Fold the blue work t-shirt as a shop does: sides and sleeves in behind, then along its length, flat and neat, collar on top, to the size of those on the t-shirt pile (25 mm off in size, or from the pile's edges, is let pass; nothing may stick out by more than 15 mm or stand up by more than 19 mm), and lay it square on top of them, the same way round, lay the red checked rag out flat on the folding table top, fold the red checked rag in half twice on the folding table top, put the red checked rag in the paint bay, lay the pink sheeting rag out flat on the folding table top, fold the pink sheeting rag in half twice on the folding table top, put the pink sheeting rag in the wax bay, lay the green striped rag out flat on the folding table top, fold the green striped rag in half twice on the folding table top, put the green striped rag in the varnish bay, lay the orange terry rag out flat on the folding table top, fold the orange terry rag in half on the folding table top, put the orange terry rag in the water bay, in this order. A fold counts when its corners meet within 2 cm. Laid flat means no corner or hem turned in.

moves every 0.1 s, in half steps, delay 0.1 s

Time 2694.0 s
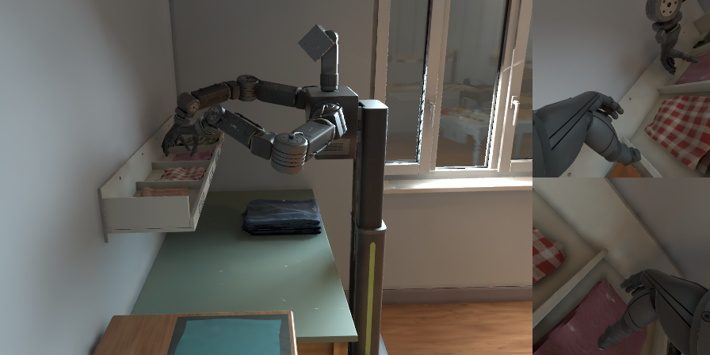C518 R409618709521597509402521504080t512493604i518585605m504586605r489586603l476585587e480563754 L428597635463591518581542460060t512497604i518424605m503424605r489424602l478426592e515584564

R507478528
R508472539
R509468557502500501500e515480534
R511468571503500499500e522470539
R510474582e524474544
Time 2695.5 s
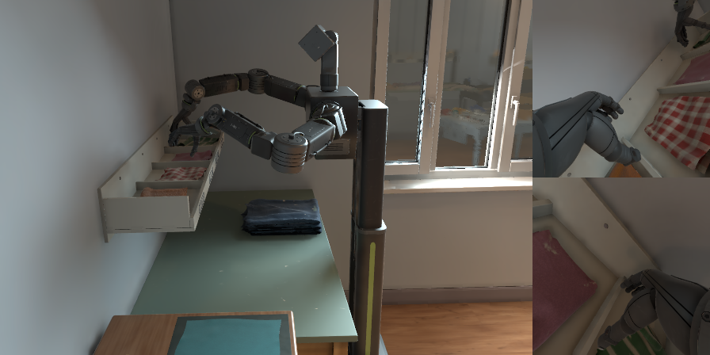C518 R411610753521597510402521504080t512493604i518585605m504586605r489586603l476585587e493559780 L428597635463591518581542460060t512497604i518424605m503424605r489424602l478426592e515584564

R504502586e519506526
R504504586
R503506583
R502508576
R502508567
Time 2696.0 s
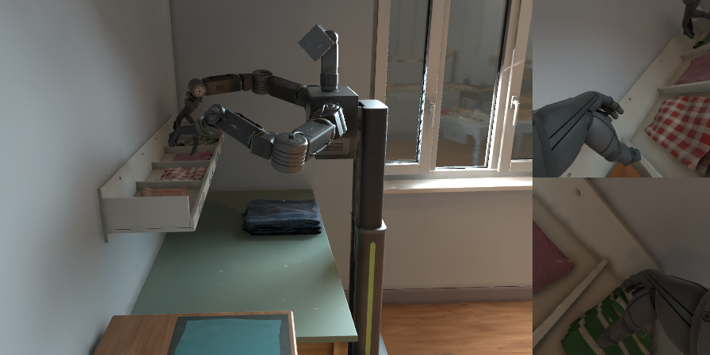C518 R411611770521597510402521504080t512493604i518585605m504586605r489586603l476585587e497561786 L428597635463591518581542460060t512497604i518424605m503424605r489424602l478426592e515584564

R502506552
R505502537
hold
R505500509
hold
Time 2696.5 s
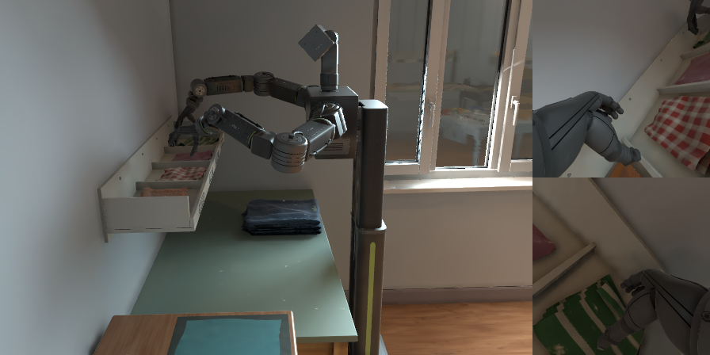C518 R411612777521597510402521504080t512493604i518585605m504586605r489586603l476585587e498563788 L428597635463591518581542460060t512497604i518424605m503424605r489424602l478426592e515584564

hold
hold
hold
R503498499
R504498497
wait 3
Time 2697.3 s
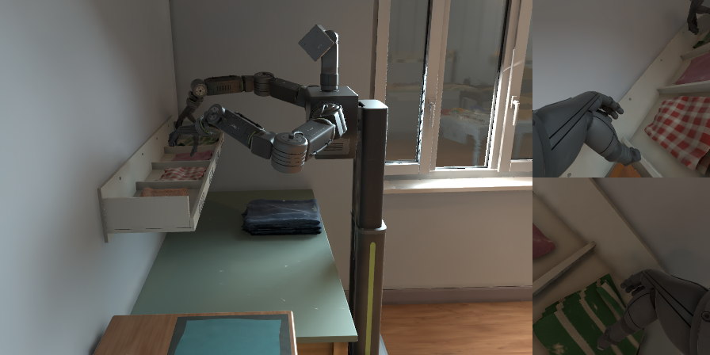C518 R411612777521597510402521504080t512493604i518585605m504586605r489586603l476585587e498563788 L428597635463591518581542460060t512497604i518424605m503424605r489424602l478426592e515584564

hold
Rt515509502i500506498m500503500
Rt539530497i501516493m500511498r500507498l499502499
Rt549554483i503528483m500527493r498518493l497504498
Rt533570466i504526482m500536484r497525488l493513490
Rt501568461m500527486r497524486l492513489
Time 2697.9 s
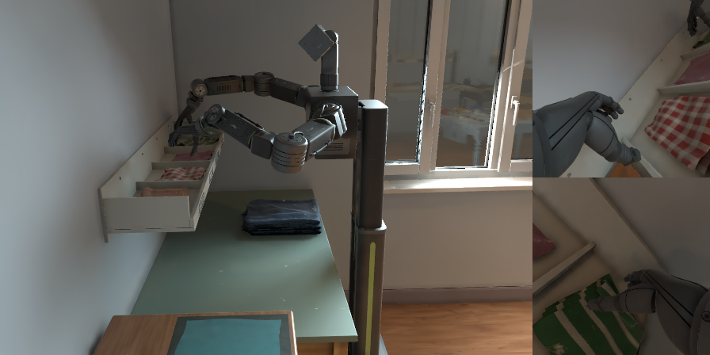C518 R411612777521597510402521504058t563541591i520611591m504611599r488602597l473590585e498563788 L428597635463591518581542460060t512497604i518424605m503424605r489424602l478426592e515584564

Rm500517487r498518487l493513487
Rt483522487i501503496m500505495r499506495l496506494
Rt490505500i501499501m500494504r500499500
Rt493496508i502492507m500455519r501475514l500495504
Rt491488513i502480515m501417499r504433508l505463513
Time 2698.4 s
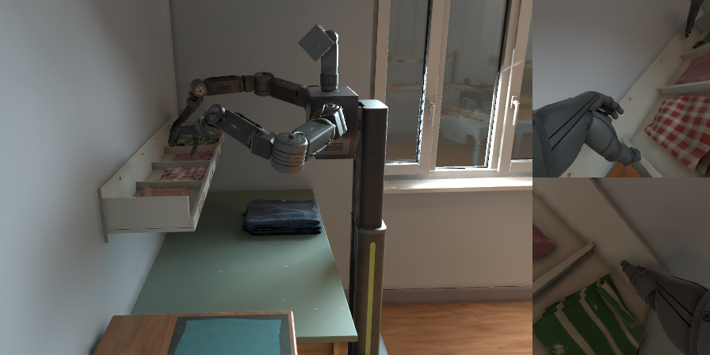C518 R411612777521597510402521504018t548584566i523616587m504614597r486612591l467599576e498563788 L428597635463591518581542460060t512497604i518424605m503424605r489424602l478426592e515584564

Rt484483513m501418464r506418474l512435495
Rt482486508i500483510m500451449r505440453l514440467
Rt488491503i500492504m500487464r502478455l513469458
Rt494497501i500494502l506495475
Rt499498501m500500496l500501492
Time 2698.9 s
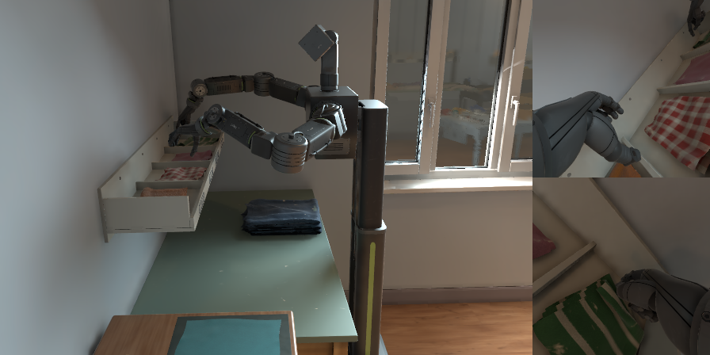C518 R411612777521597510402521504000t528567579i524593601m505533555r492531552l482531549e498563788 L428597635463591518581542460060t512497604i518424605m503424605r489424602l478426592e515584564

Rt500498501r500500497l500500497
R504498497502500501500t500498500l500500498
R505498494506498501500
R509498491513496500500l500500499
R510498487520494500500
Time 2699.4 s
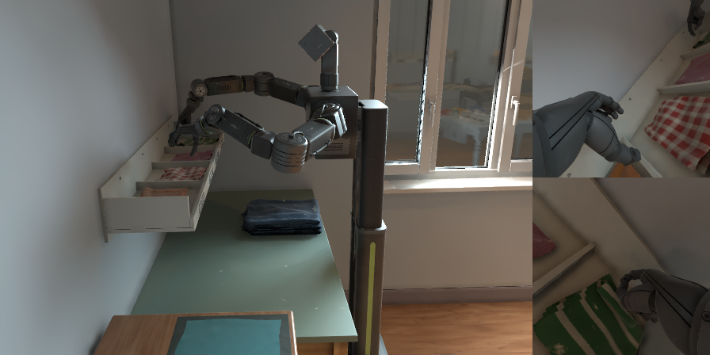C518 R411612777521597513402521504000t527565579i524592602m505533554r492531549l481532546e498562788 L428597635463591518581542460060t512497604i518424605m503424605r489424602l478426592e515584564

R512498484524494500500
R511498481529492500500e492478483
R512500479531492499500e490478480
R513500477534490498500
R510500478534490498500
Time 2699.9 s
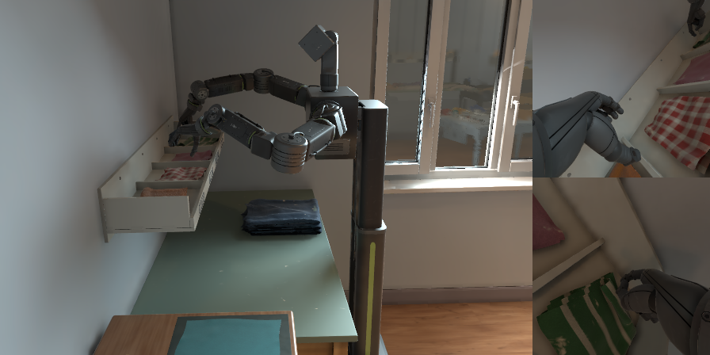C518 R413612773520591536402520502000t527565579i524592602m505533554r492531549l481532546e497559786 L428597635463591518581542460060t512497604i518424605m503424605r489424602l478426592e515584564

R509502480534490498500
R507504479534490498500
R508504482534490498500
R507504481534490498500
R507506481534490498500
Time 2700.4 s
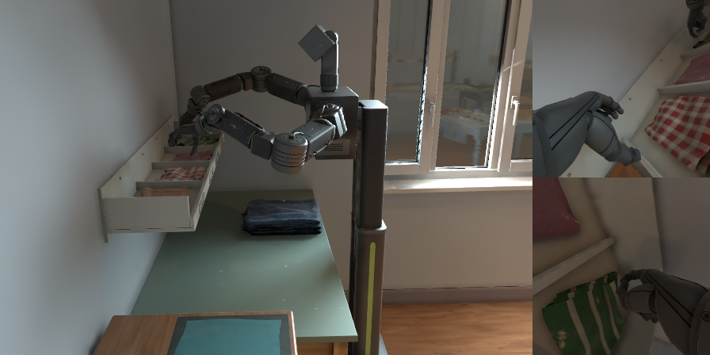C518 R414613770518581556402521501000t527565579i524592602m505533554r492531549l481532546e494556781 L428597635463591518581542460060t512497604i518424605m503424605r489424602l478426592e515584564

R507506481533490496500
R506510483533492496500
R503520484533492496500
R501530487530492496500
R500534491525494498500
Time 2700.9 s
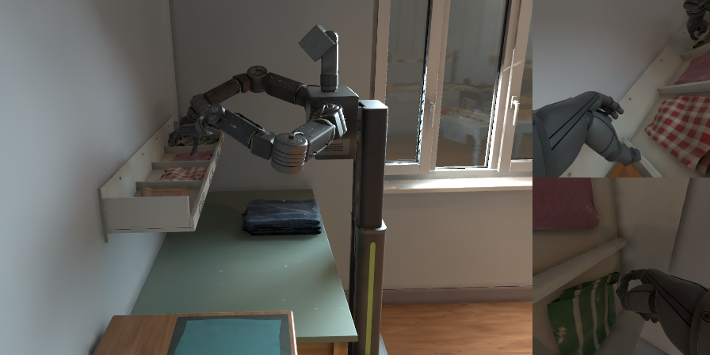C518 R414616767515563576403524500000t527565579i524592602m505533554r492531549l481532546e490557775 L428597635463591518581542460060t512497604i518424605m503424605r489424602l478426592e515584564

R499534493519496498500
R501526494513496500500e481510474
R502520496510498498500
hold
hold
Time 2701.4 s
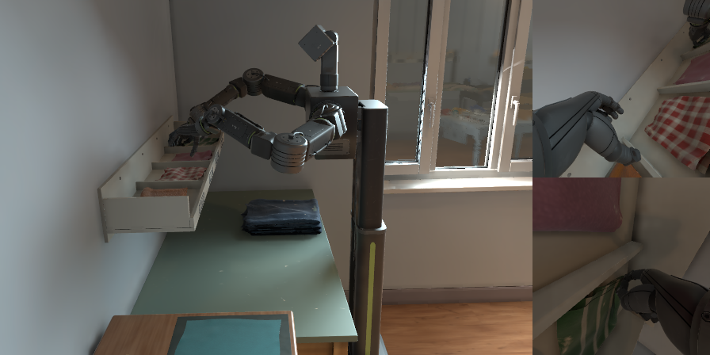C518 R414621766514556581403525500000t527565579i524592602m505533554r492531549l481532546e487559770 L428597635463591518581542460060t512497604i518424605m503424605r489424602l478426592e515584564

hold
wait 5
Rt496491509
Rt495486515
Rt495485514
Rt495483512
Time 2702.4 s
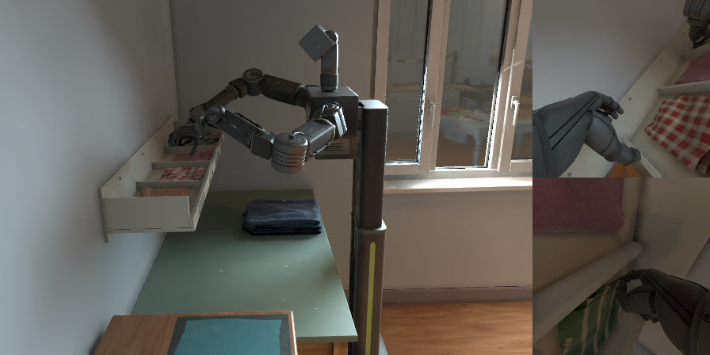C518 R414621766514556581403525500000t524556590i524592602m505533554r492531549l481532546e487559770 L428597635463591518581542460060t512497604i518424605m503424605r489424602l478426592e515584564

Rt496482511
Rt496481509
Rt497480507
Rt497482505
Rt498484503
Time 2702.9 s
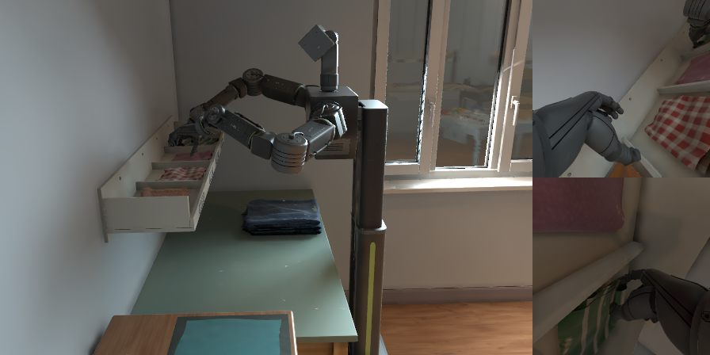C518 R414621766514556581403525500021t518530604i524592602m505533554r492531549l481532546e487559770 L428597635463591518581542460060t512497604i518424605m503424605r489424602l478426592e515584564

Rt498487501
Rt498488500
Rt498485500
Rt498483499
hold
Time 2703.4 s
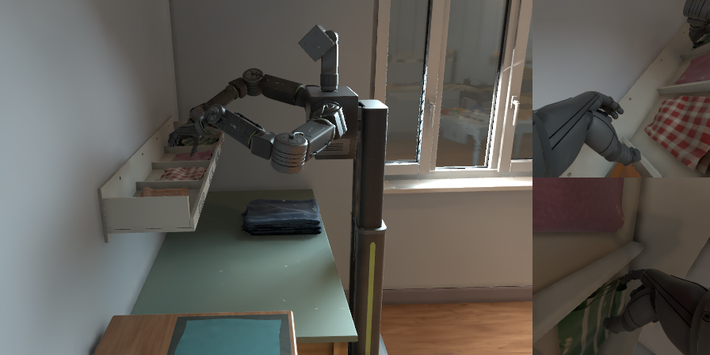C518 R414621766514556581403525500045t515505606i524592602m505533554r492531549l481532546e487559770 L428597635463591518581542460060t512497604i518424605m503424605r489424602l478426592e515584564

R501500503
R500500504
R498502508
R498502510
R499502513
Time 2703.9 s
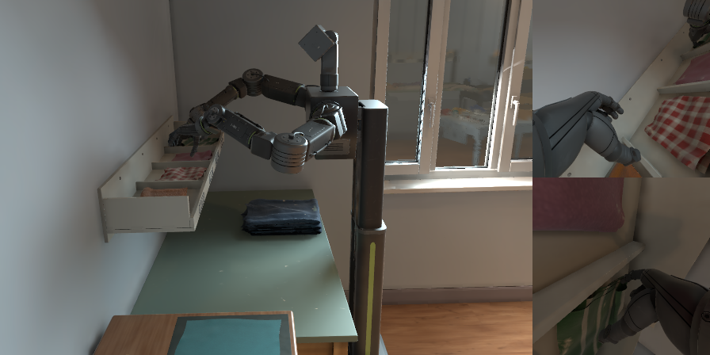C518 R413621767514556581403525500052t514498605i524592602m505533554r492531549l481532546e487559770 L428597635463591518581542460060t512497604i518424605m503424605r489424602l478426592e515584564

R500502513
R501502516
R501500516
R503500517
R503500517
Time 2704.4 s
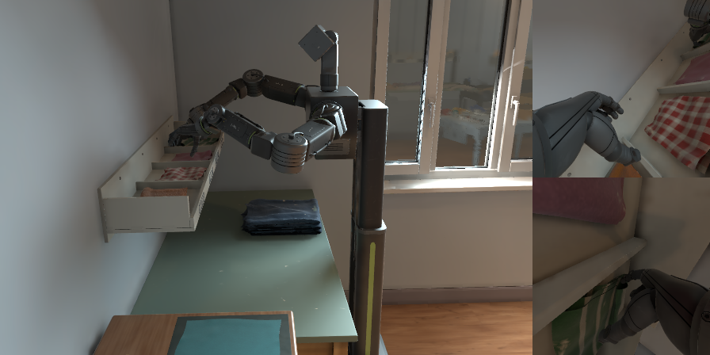C518 R413622770514556581403525500052t514498605i524592602m505533554r492531549l481532546e487560772 L428597635463591518581542460060t512497604i518424605m503424605r489424602l478426592e515584564

R504500515
R504498515
R504498515
R504498515
R502498514
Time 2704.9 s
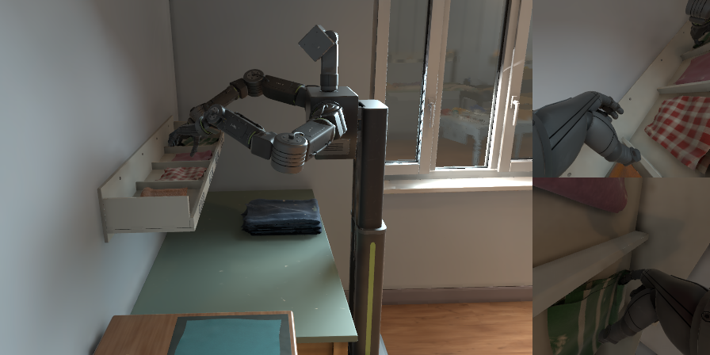C518 R413622773514556581403525500052t514498605i524592602m505533554r492531549l481532546e488560773 L428597635463591518581542460060t512497604i518424605m503424605r489424602l478426592e515584564

R501498512
hold
hold
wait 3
R501498503499498502500
R497498501
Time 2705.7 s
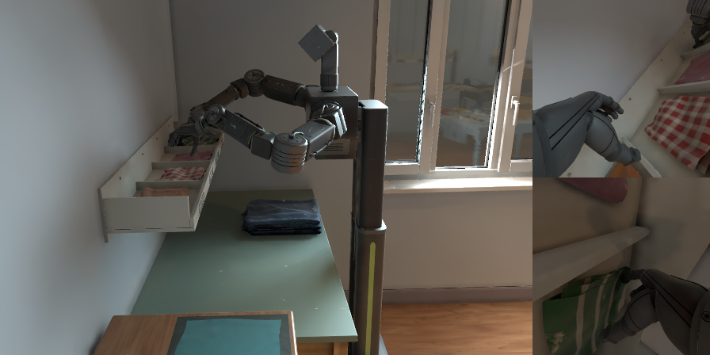C518 R413622774514556581403525500052t514498605i524592602m505533554r492531549l481532546e489560774 L428597635463591518581542460060t512497604i518424605m503424605r489424602l478426592e515584564

R495496502500498500500
R492496503501498498500
R489496504501496498500
R489496504
R489498504500494500500
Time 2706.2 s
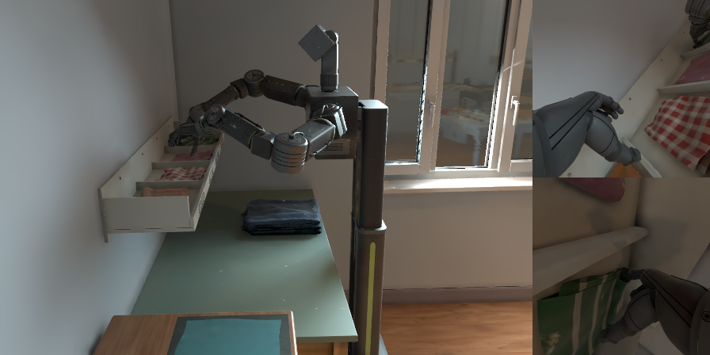C518 R411621775513556582403525498052t514498605i524592602m505533554r492531549l481532546e488560773 L428597635463591518581542460060t512497604i518424605m503424605r489424602l478426592e515584564

R489498504
R489498506499494497500
R489498506499494497500
R489498506499494497500
R489496506498494499500
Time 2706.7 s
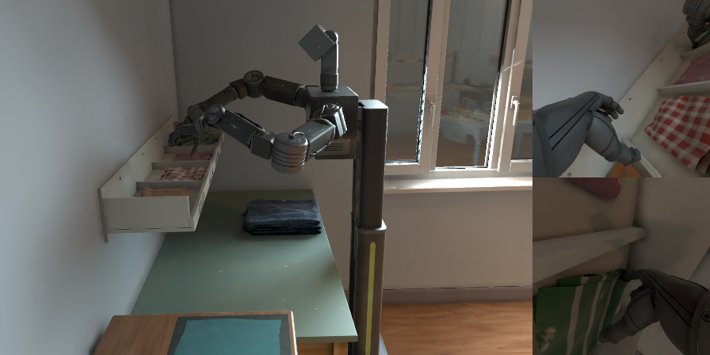C518 R408621776511556582404527494052t514498605i524592602m505533554r492531549l481532546e488561773 L428597635463591518581542460060t512497604i518424605m503424605r489424602l478426592e515584564

R491498505498494499500
R493498506498494499500
R496498505
R496498503500496500500
hold
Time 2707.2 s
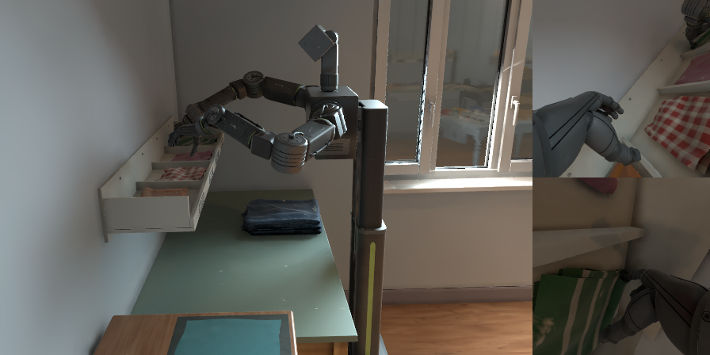C518 R405621776508557582404527491052t514498605i524592602m505533554r492531549l481532546e488562773 L428597635463591518581542460060t512497604i518424605m503424605r489424602l478426592e515584564

hold
R504500502500500500500
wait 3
Rt500502500
Rt499510500
Rt498520501
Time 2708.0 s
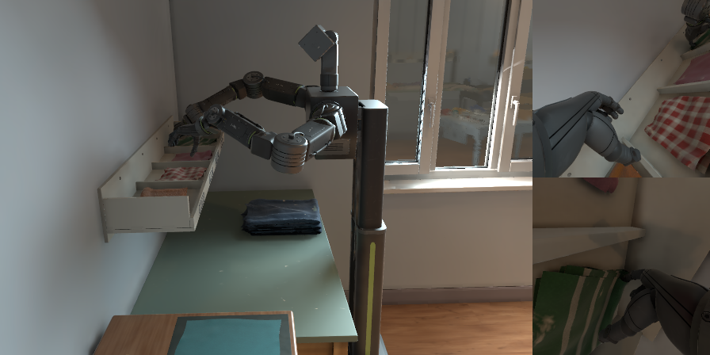C518 R405621777508557582404528490046t514504605i524592602m505533554r492531549l481532546e488562773 L428597635463591518581542460060t512497604i518424605m503424605r489424602l478426592e515584564

Rt498519501
Rt500517500
Rt501514499
hold
Rt501506499
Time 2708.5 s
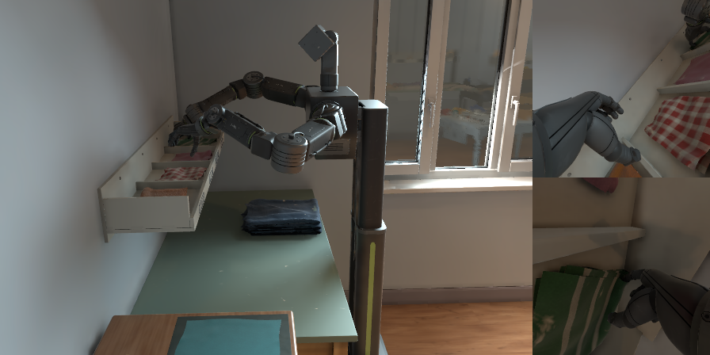C518 R405621777508557582404528490023t513527605i524592602m505533554r492531549l481532546e488562773 L428597635463591518581542460060t512497604i518424605m503424605r489424602l478426592e515584564

hold
hold
R502498501498500499500
R504498502495500502500
R505500503491498505500
R506502505487498509500
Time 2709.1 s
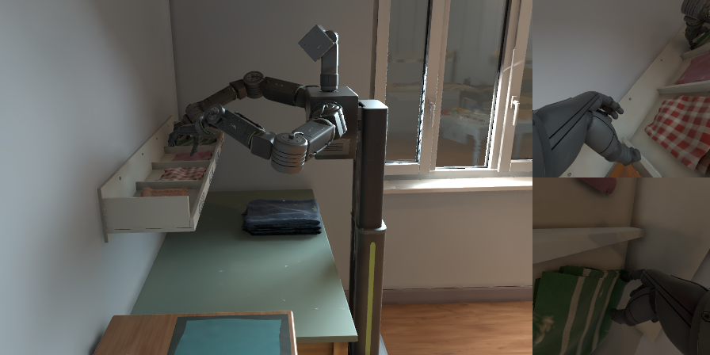C518 R405621777507559581404527489021t514529605i524592602m505533554r492531549l481532546e488562774 L428597635463591518581542460060t512497604i518424605m503424605r489424602l478426592e515584564

R506504507482496511500
R507504508476496513500e526516543
R509504509473494516500e527514546
R510504511473494516500e533516548
R510506511475494517500e531512543
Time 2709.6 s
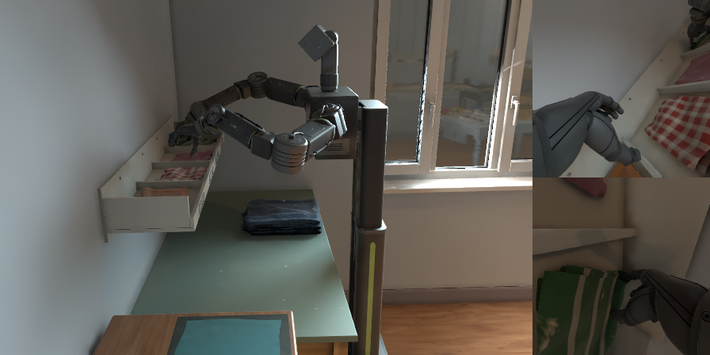C518 R406623778498572569403514482021t514529605i524592602m505533554r492531549l481532546e493563783 L428597635463591518581542460060t512497604i518424605m503424605r489424602l478426592e515584564

R508506511475494515500
R506504507479496512500
R505502504485496508500
R504500502490498507500
hold
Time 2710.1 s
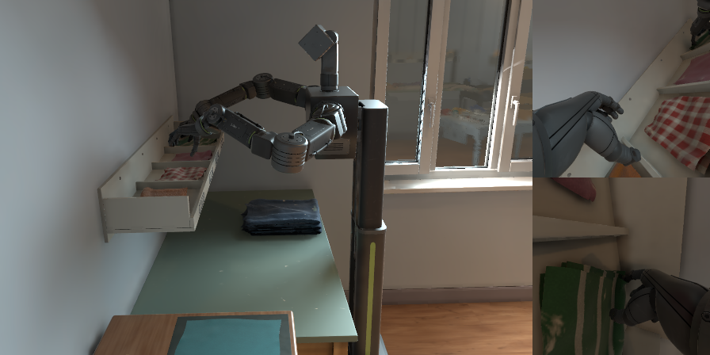C518 R406624779491579560403505478021t514529605i524592602m505533554r492531549l481532546e498565789 L428597635463591518581542460060t512497604i518424605m503424605r489424602l478426592e515584564

hold
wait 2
R504500502497502501500
R504500502496504503500
R503502499493508506500
R502502496491510509500
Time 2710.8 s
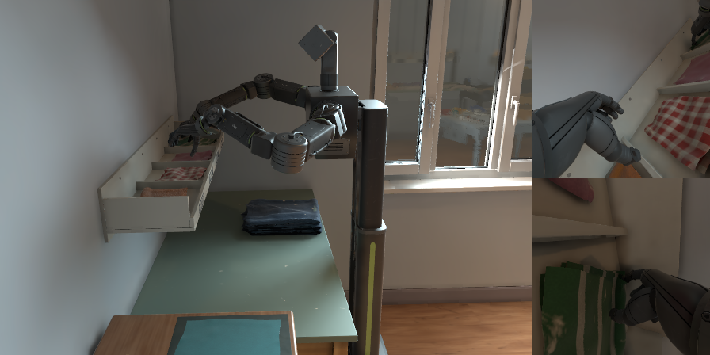C518 R407624779490581558402502480021t514529605i524592602m505533554r492531549l481532546e499566790 L428597635463591518581542460060t512497604i518424605m503424605r489424602l478426592e515584564

R502504496488514512500
R503504495487516514500
R503504495486516516500
R504504495487516514500
R504504497490512511500
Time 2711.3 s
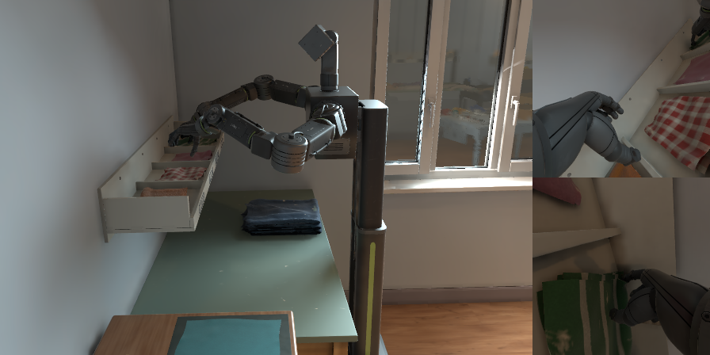C518 R406625778489584552401493490021t514529605i524592602m505533554r492531549l481532546e499568790 L428597635463591518581542460060t512497604i518424605m503424605r489424602l478426592e515584564

R504504497492508507500
R504502497
hold
hold
hold
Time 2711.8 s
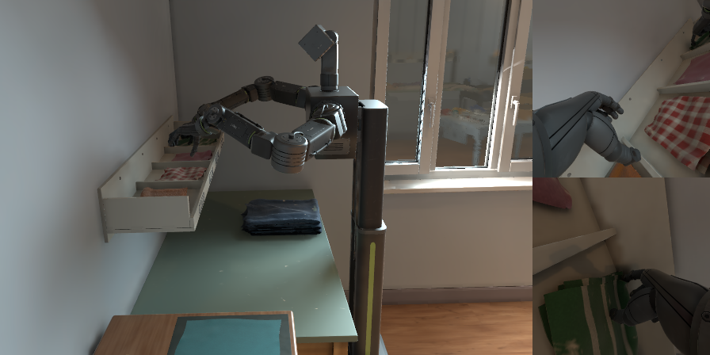C518 R407626777487586549401489495021t514529605i524592602m505533554r492531549l481532546e500569791 L428597635463591518581542460060t512497604i518424605m503424605r489424602l478426592e515584564

hold
R502500501
R502502501
hold
R503502499
R503502499
hold
R504502502
